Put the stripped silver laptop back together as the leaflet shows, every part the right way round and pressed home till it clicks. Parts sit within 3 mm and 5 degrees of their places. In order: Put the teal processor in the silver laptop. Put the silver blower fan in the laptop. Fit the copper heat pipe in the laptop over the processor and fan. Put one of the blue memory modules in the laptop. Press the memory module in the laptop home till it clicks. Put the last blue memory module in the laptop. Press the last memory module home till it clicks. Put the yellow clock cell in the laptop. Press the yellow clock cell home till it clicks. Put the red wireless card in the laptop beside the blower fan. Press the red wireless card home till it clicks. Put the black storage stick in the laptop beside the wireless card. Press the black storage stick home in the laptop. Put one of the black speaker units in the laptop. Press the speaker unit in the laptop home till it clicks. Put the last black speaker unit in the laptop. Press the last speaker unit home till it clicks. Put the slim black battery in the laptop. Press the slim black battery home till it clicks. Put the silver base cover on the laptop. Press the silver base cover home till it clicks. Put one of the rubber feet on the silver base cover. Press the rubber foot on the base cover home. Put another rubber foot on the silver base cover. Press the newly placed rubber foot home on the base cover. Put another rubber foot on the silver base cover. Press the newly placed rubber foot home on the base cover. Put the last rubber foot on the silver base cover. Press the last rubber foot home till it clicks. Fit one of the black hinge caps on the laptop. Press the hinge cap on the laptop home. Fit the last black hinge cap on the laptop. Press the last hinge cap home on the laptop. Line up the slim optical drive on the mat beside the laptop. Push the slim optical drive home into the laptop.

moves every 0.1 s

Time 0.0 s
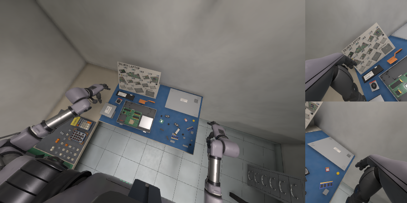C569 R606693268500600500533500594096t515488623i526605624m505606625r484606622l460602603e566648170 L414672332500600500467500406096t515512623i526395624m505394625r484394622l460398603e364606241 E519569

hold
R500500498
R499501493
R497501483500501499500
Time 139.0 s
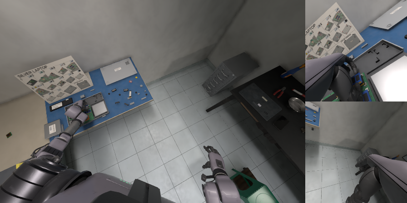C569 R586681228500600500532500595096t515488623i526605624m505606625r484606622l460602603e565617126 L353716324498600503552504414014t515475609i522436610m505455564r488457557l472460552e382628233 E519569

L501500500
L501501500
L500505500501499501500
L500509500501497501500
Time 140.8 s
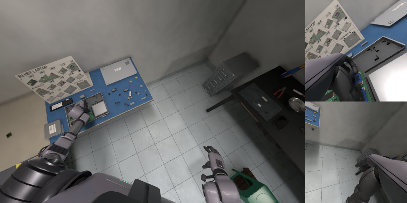C569 R586681228500600500532500595096t515488623i526605624m505606625r484606622l460602603e565617126 L353720324497600503554505416018t515477607i523433610m505455564r488457557l472460552e386631234 E519569

hold
Lt501505501
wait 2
Lt501504501
L501501498
L501500498t500503502
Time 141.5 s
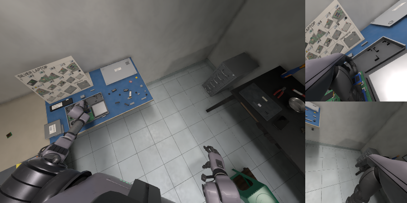C569 R586681228500600500532500595096t515488623i526605624m505606625r484606622l460602603e565617126 L353720324497600503554505416022t516480608i523431610m505455564r488457557l472460552e386631234 E519569

L501496498
L501493499
L500494499t500499500i500498500m500501502r500501502l500501502
Lt500496499i500499499m500501505r500501505l500501504
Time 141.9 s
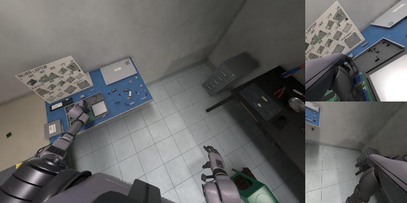C569 R586681228500600500532500595096t515488623i526605624m505606625r484606622l460602603e565617126 L353718324497600504554505416023t515482609i523431610m505456565r488458557l472461552e384630233 E519569

Lt500496499m500501507r500501505l500502505
Lm500500506r500501505l500501504
L499500499499500500500m500500504r500501504l500500503
L497499492496500498500t500499500r500501503l500500502
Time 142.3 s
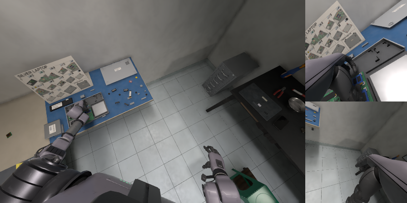C569 R586681228500600500532500595096t515488623i526605624m505606625r484606622l460602603e565617126 L353718324496600503554504416019t516478608i523430609m505456573r489459564l473462558e384630233 E519569

L495499484493500496500m500500502
L494499480491500495500m500500501
L495500481491500494500
L498503489
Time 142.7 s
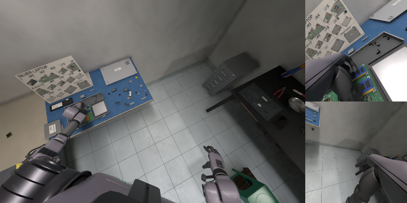C569 R586681228500600500532500595096t515488623i526605624m505606625r484606622l460602603e565617126 L351718316503600492554492416019t516477609i523430609m505457574r489460566l473462559e379625231 E519569

L499506495
L501508499
L501507500499500500500
Li500499501
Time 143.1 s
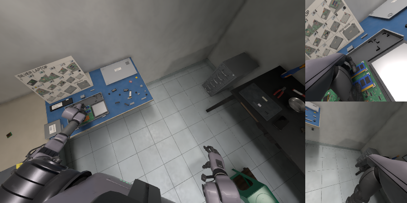C569 R586681228500600500532500595096t515488623i526605624m505606625r484606622l460602603e565617126 L351720315504599491554490416018t516477609i523432608m505457574r489460566l473462559e380626232 E519569

Li500498502
Li500497503
hold
L502503498t500499500i500498503
L501494498t500497499i500500501
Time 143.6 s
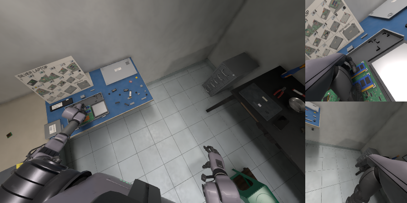C569 R586681228500600500532500595096t515488623i526605624m505606625r484606622l460602603e565617126 L351720315504599491554490416017t516477609i523432608m505457574r489460566l473462559e380626232 E519569

L501483499t500494498i500503500m500500497r500500498l500500498
L501473499t500499500i500500501m500500501r500500501l500500501
L503470499500500500500t500502501i500499501m500500501r500500501l500500501
L510472494
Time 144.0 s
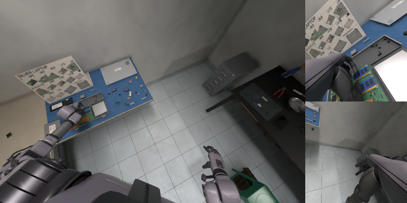C569 R586681228500600500532500595096t515488623i526605624m505606625r484606622l460602603e565617126 L352709314504599491554490417016t516475608i523432610m505457574r489460566l473462559e372617229 E519569

L520477489
L530483482
L535490479
L532495481
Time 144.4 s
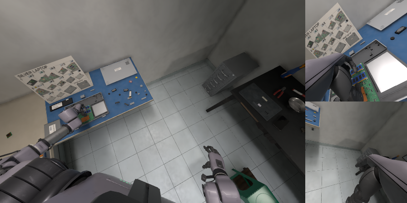C569 R586681228500600500532500595096t515488623i526605624m505606625r484606622l460602603e565617126 L362703308504599491554490417017t516476609i523432610m505456574r489460566l473462560e365607224 E519569

L524498486
L514498492
hold
L500500500
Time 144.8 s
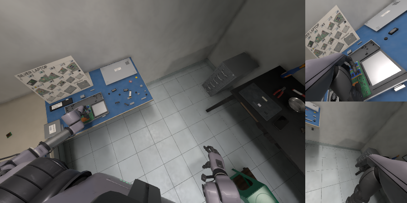C569 R586681228500600500532500595096t515488623i526605624m505606625r484606622l460602603e565617126 L369702304504599490554490417017t516476609i523432610m505456574r489460566l473462560e365607221 E519569

hold
hold
hold
B503502500
B512507500
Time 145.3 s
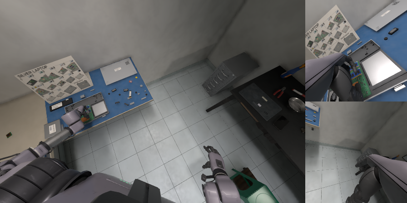C569 R586681228500600500532500595096t515488623i526605624m505606625r484606622l460602603e565617126 L369702304504599490554489417017t516476609i523432610m505456574r489460566l473462560e365607221 E519569

B524515500
B536523500
B546529501
B551532501
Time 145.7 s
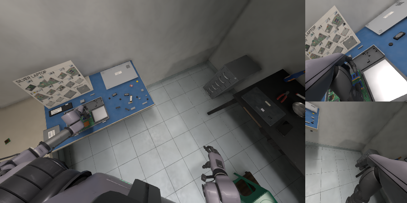C569 R583685234500600500532500595096t515488623i526605624m505606625r484606622l460602603e562621132 L366707311504599490554490416017t516476609i523432610m505456574r489460566l473462560e362611227 E519569

B554534501
B552533500
B547529500
B539524500
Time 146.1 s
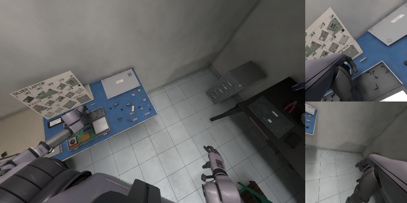C569 R583684225500600500532500595096t515488623i526605624m505606625r484606622l460602603e563620123 L366706301504599490554490417017t516476609i523432610m505456574r489460566l473462560e363610216 E519569

B527517501
B515510500
hold
hold
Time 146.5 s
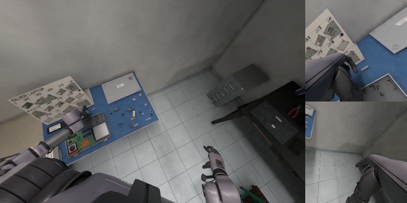C568 R583683227500600500532500595096t515488623i526605624m505606625r484606622l460602603e562619125 L366704303504599490554490417017t516476609i523432610m505456574r489460566l473462560e362609219 E519569

hold
hold
hold
hold
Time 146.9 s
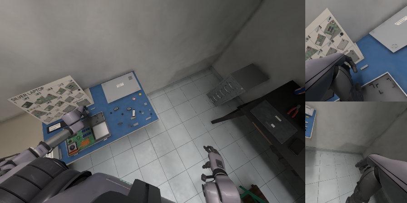C569 R583682226500600500532500595096t515488623i526605624m505606625r484606622l460602603e563618124 L366704302504599490554490417017t516476609i523432610m505456574r489460566l473462560e363609219 E519569

L512501506500503500500
L525501513501507500500
L541503521502510499500
L549503526502513499500
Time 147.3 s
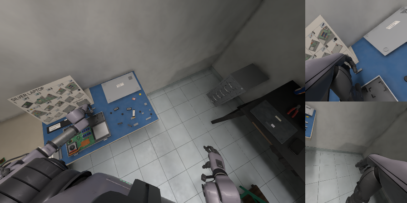C569 R583682226500600500532500595096t515488623i526605624m505606625r484606622l460602603e562618124 L373704306504600491549490413017t516476609i523432610m505456574r489460566l473462560e368617218 E519569

L555503530502515499500
L557503531503516499500
L559504531503516500500
L558504531503515500500
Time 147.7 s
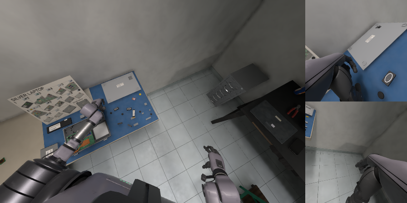C569 R583682226500600500532500595096t515488623i526605624m505606625r484606622l460602603e562618124 L395706318504600494530493405017t516476609i523432610m505456574r489460566l473462560e387636221 E519569

L559503532503515499500
L559503531502516499500
L558503530502516500500
L558504531503516500500
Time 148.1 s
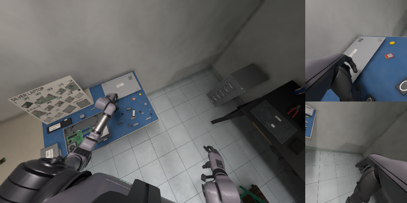C569 R583682226500600500532500595096t515488623i526605624m505606625r484606622l460602603e562618124 L419707331503600496508496400017t516476609i523432610m505456574r489460566l473462560e409647230 E519569

L559503532503516500500
L559503531502516500500
L558503531502515500500
L558504531503515500500
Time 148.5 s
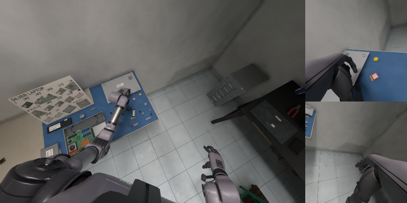C569 R583682226500600500532500595096t515488623i526605624m505606625r484606622l460602603e562618124 L443709344502600498485499401017t516476609i523432610m505456574r489460566l473462560e430650243 E519569

L554505529503515500500
L550507526502514501500
L535513519501509501500
L520517510501505500500
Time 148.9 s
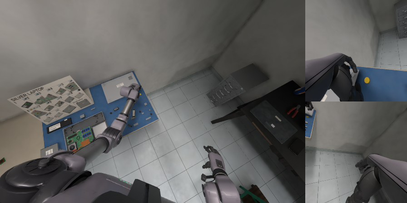C569 R584682226500600500532500595096t515488623i526605624m505606625r484606622l460602603e562618124 L466712357501600501465501406017t516476609i523432610m505456574r489460566l473462560e445646256 E519569

L507513503
L501505500
hold
hold
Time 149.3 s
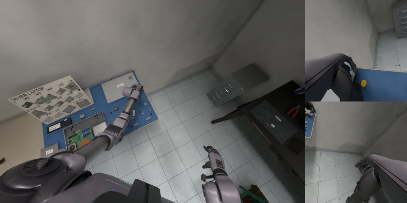C569 R583682226500600500532500595096t515488623i526605624m505606625r484606622l460602603e563618124 L468716357501600502463502407017t516476609i523432610m505456574r489460566l473462560e446645258 E519569

hold
hold
L499510500
L499520500
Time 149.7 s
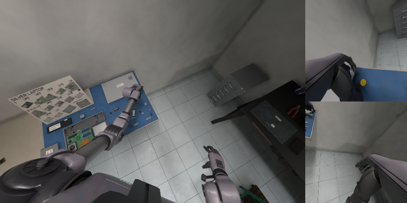C569 R583682226500600500532500595096t515488623i526605624m505606625r484606622l460602603e563618124 L468717357501600502463502407017t516476609i523432610m505456574r489460566l473462560e446645258 E519569

L500523500
L500519500
L500513500501500500500
L500509500
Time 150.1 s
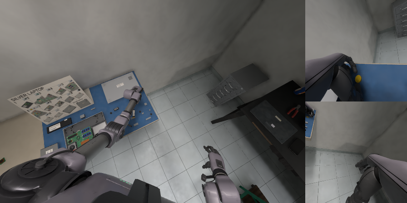C569 R583682226500600500532500595096t515488623i526605624m505606625r484606622l460602603e563618124 L468725357501600502463502407017t516476609i523432610m505456574r489460566l473462560e448643262 E519569

L500504500
hold
hold
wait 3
L501500499
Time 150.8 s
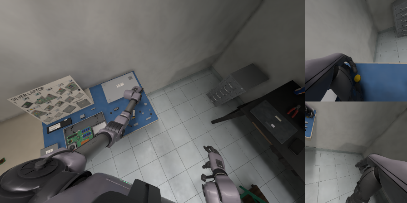C569 R583682226500600500532500595096t515488623i526605624m505606625r484606622l460602603e563618124 L468726357501600502463503407017t516476609i523432610m505456574r489460566l473462560e448643263 E519569

hold
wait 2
Lt500498500i500502500
Lt500495500i500505500
Li500505500
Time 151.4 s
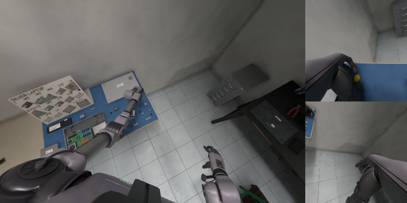C569 R583682226500600500532500595096t515488623i526605624m505606625r484606622l460602603e563618124 L468726357501600502463503407014t516474609i523434610m505456574r489460566l473462560e448643262 E519569

Li500505500
Li500505500
Lt500499500i500505500
Lt500498500i500505500
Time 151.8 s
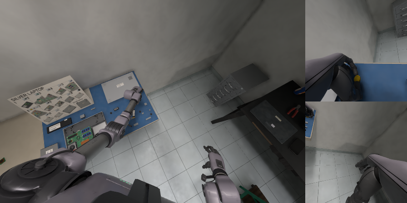C569 R583682226500600500532500595096t515488623i526605624m505606625r484606622l460602603e563618124 L468726357501600502463503407008t516471609i522440610m505456574r489460566l473462560e448643262 E519569

Lt500496500i500505500
Lt500499499i500502498
Lt501496498i500504497m500500497r500500497l500500498
hold
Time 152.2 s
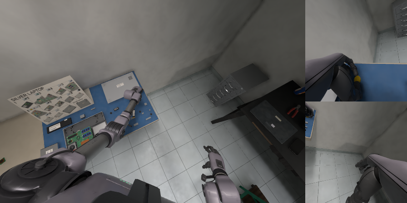C569 R583682226500600500532500595096t515488623i526605624m505606625r484606622l460602603e563618124 L468726357501600502463503407007t515471609i522441610m505456573r489460565l473462559e448643262 E519569

L500498500t501494498i500506497m500500497r500500497l500500497
L500495500m500500497r500500497
L500490500m500500497l500500498
L500486500t501495498m500500497r500500497l500500498
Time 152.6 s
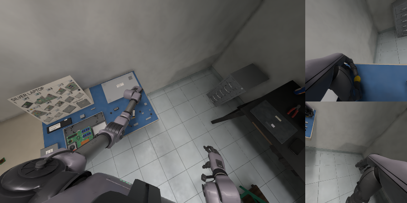C569 R583682226500600500532500595096t515488623i526605624m505606625r484606622l460602603e563618124 L468724357501600502463503407007t515471609i522442610m505456569r489460561l473462556e448643261 E519569

L500483500i500505498m500500497l500500498
L500483500t501496499i500504499r500499498l500499498
L500488500r500499500l500499499
Li500504498m500500501l500499500
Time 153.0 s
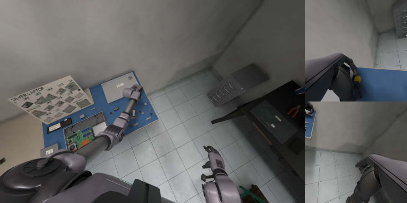C569 R583682226500600500532500595096t515488623i526605624m505606625r484606622l460602603e563618124 L468718357501600503463503407006t515471609i522442611m505456566r488459559l473462554e447645258 E519569

hold
hold
L500489501
L500480501
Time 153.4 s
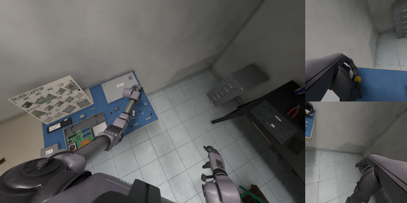C569 R583682226500600500532500595096t515488623i526605624m505606625r484606622l460602603e563618124 L468716357501600502463503407006t515471609i522442611m505456567r488459559l473461554e446645257 E519569

L500476500
L500478500
L500486500
L500495500
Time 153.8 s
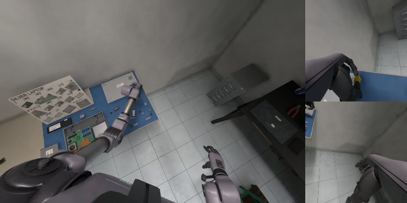C569 R583682226500600500532500595096t515488623i526605624m505606625r484606622l460602603e563618124 L468708357501600503463503407006t515471609i522442610m505456567r488459559l473461554e445646255 E519569

hold
hold
hold
B499500500
B493507500
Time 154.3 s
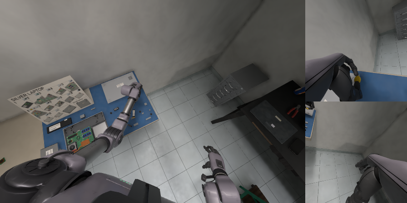C569 R583682226500600500532500595096t515488623i526605624m505606625r484606622l460602603e563618124 L468708357501600502463503407006t515471609i522442610m505456567r488459559l473461554e445646255 E519569

B482518500
B471529500
B466535500
B467534500
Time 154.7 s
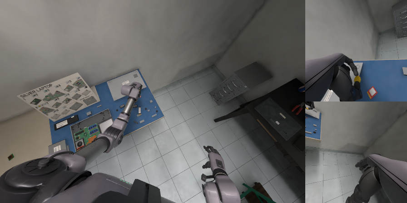C570 R582684222500600500532500595096t515488623i526605624m505606625r484606622l460602603e563620121 L467709353501600502463502407006t515471609i522442610m505456567r488459559l473461554e447647253 E519569

B474527501
B485516501
hold
hold
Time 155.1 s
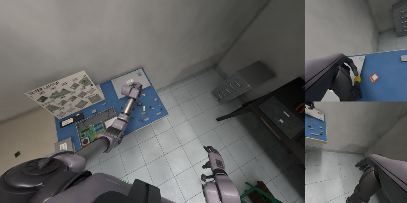C569 R583683228500600500533500595096t515488623i526605624m505606625r484606622l460602603e561619126 L469708359501600502462503407006t515471609i522442610m505456567r488459559l473461554e445647258 E519569

hold
hold
hold
hold
L499500499500499500500
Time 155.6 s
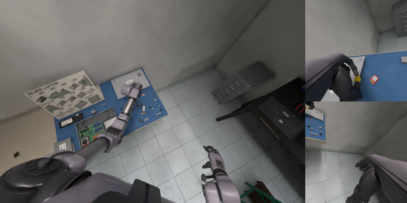C569 R581682226500600500532500595096t515488623i526605624m505606625r484606622l460602603e560618124 L466708357501600502463503407006t515471609i522442610m505456567r488459559l473461554e443646255 E519569

L491500492500496500500
L481501482500491500500
L468502471500486500500
L461502464500483500500
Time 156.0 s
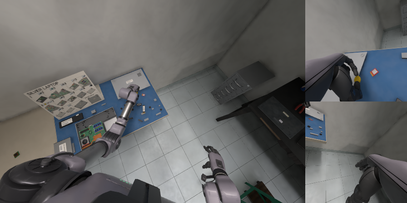C569 R581682225500600500532500595096t515488623i526605624m505606625r484606622l460602603e560618124 L459708350501600503474503404006t515471609i522442610m505456567r488459559l473461554e439649247 E519569

L455502459500480500500
L454502458500479500500t501496498r500500501
L453502457500478500500t501495498i499505497
L453501457499478500500m500500499r500500499
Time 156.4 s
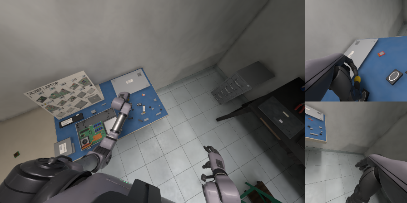C569 R581682225500600500532500595096t515488623i526605624m505606625r484606622l460602603e560618124 L440708333500600503503503400006t515471609i522442610m505456567r488459560l473461554e427651228 E519569

L453501458499478500500m500499498r500499498l500500499
L452502457500478500500l500499499
L452503456500478501500m500500498r500499499l500499499
L453502458500479501500m500500499r500500499
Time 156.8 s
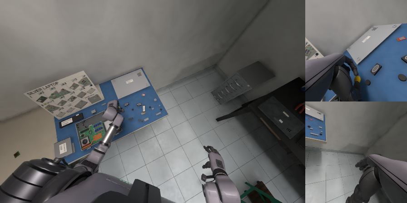C569 R581682225500600500532500595096t515488623i526605624m505606625r484606622l460602603e560618124 L421709316500600503533503406007t515471609i522442610m505456565r488458558l472460553e413648212 E519569

L452501457500478500500
L453501458500479500500
L453502458500479500500
L453502457500478500500
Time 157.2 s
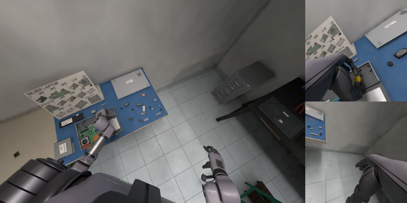C569 R581682226500600500532500595096t515488623i526605624m505606625r484606622l460602603e560618124 L404709300499600503557503418007t515471609i522442610m505456565r488458558l472460553e398639200 E519569

L453502457500478500500
L453502457500478500500
L453502458500478500500l500500499
L454502459500479501500
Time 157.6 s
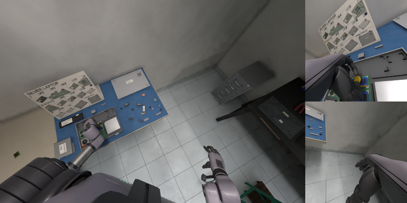C569 R581682225500600500532500595096t515488623i526605624m505606625r484606622l460602603e560618124 L381710280499600503582503443007t515471609i522442610m505456565r488458557l472460553e383627193 E519569

L458505462500481501500
L464510467500483500500
L476517478500489500500t502496498l500500501
L490521490500495500500i500504498m500500501r500500501
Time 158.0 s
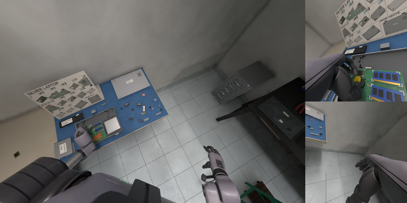C569 R581682225500600500532500595096t515488623i526605624m505606625r484606622l460602603e560618124 L366714267498600503593503463007t515471609i522442610m505456565r488458557l472460552e377619191 E519569

L498516497m500500502r500501502l500501502
L500506500t501496499m500501502
Lm500501502
hold
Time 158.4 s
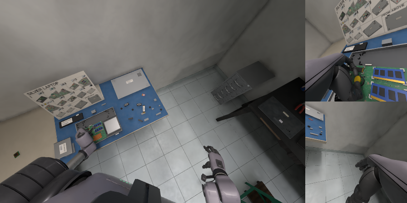C569 R581682226500600500532500595096t515488623i526605624m505606625r484606622l460602603e560618124 L366718266498600503593503464007t516471609i522442610m505456567r488459559l473461554e379622191 E519569

L501501500
L499506500
L498510501500499500500
L499510501
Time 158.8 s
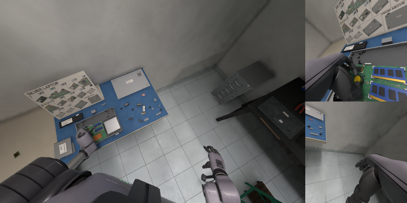C569 R581682225500600500532500595096t515488623i526605624m505606625r484606622l460602603e560618124 L366720266498600503594503465007t516471609i522442610m505457568r488459559l473461554e381623191 E519569

L500508501
L499506500
L500504500
L500503500
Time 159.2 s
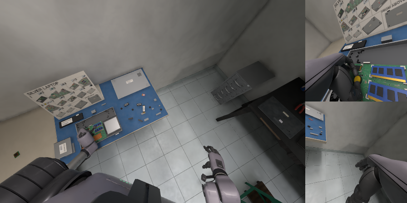C569 R581683225500600500532500595096t515488623i526605624m505606625r484606622l460602603e560618124 L365722266498600503594503465007t516471608i522442610m505457568r488459559l473461554e382625192 E519569

hold
Lt500496499r500500501
Lt500495499
Lt501496499m500500499r500499500
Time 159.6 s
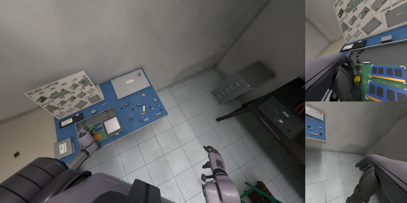C569 R581683226500600500532500595096t515488623i526605624m505606625r484606622l460602603e560618124 L365722267498600503594503465007t515471608i522442610m505457568r488459560l473461554e382625192 E519569

Lt501499500i500501500m500500499r500500499
Lt501500500i500499500m500500501
Lt500501500m500500501
Li500498500
